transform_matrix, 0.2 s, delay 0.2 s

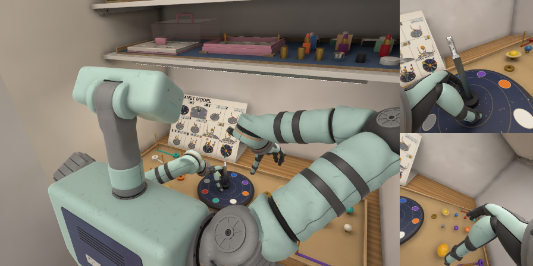R 400 -155 273, 6 12 -99, 88 -47 0, 81, tips 13 -10 103, 18 89 104, 3 89 105. L 505 42 43, 2 -50 -86, -100 -6 1, 36, tips 13 -6 104, 12 -72 105, 5 -36 62. Base. Camera -220 -345 737, 72 50 -48, 54 -84 -6
right matrix: 0.467 0.882 0.064 0.400 0.873 -0.471 0.125 -0.155 0.140 -0.002 -0.990 0.273; gripper: 0.081; thumb: 0.013 -0.010 0.103; index: 0.018 0.089 0.104; middle: 0.003 0.089 0.105
left matrix: 0.051 -0.998 0.022 0.505 -0.862 -0.055 -0.504 0.042 0.505 0.007 -0.863 0.043; gripper: 0.036; thumb: 0.013 -0.006 0.104; index: 0.012 -0.072 0.105; middle: 0.005 -0.036 0.062
base: 0.000 0.000 0.000

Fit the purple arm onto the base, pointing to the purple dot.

left matrix: 0.056 -0.998 0.033 0.505 -0.867 -0.065 -0.495 0.068 0.496 -0.001 -0.868 0.084
